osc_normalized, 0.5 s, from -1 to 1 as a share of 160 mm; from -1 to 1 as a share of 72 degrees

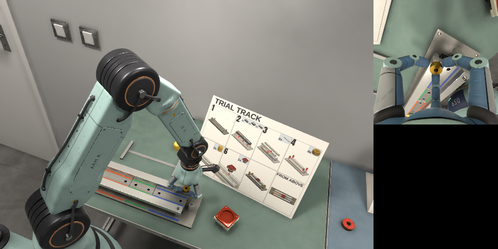R 324 -220 56, 0 0 -100, -100 5 0, 29, tips 0 -23 132, 19 11 133, -19 11 132. Base. Camera -270 -376 1011, 67 20 -71, 34 -94 6

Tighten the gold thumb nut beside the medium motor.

[-0.008, 0.005, 0.000, -0.002, -0.003, 0.415, 0.59, 0.000, 0.000, 0.000, 0.000, 0.000, 0.000, 0.000, 0.000, 0.000, 0.000, 0.000, 0.000]
